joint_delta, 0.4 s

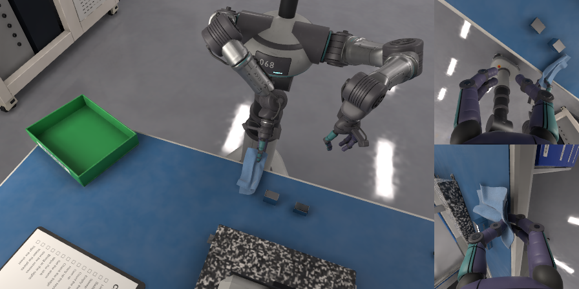R joints 120 -9 51 101 -115 -56 -60, 384 47 885, 69 4 -72, -72 -4 -69, 0, tips 0 -3 94, 8 4 95, -8 4 95. L joints 128 37 62 73 119 96 -30, 391 223 1030, 1 0 -100, 50 -86 0, 22, tips 0 17 96, 8 -16 97, -8 -16 97. Torso joints 268. Camera 935 100 1622, -59 -19 -78, -34 94 2

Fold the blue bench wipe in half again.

R490492489502469496532501t500509495i500494498m500493497 L500500500500500500500501t500500500i500500500m500500500
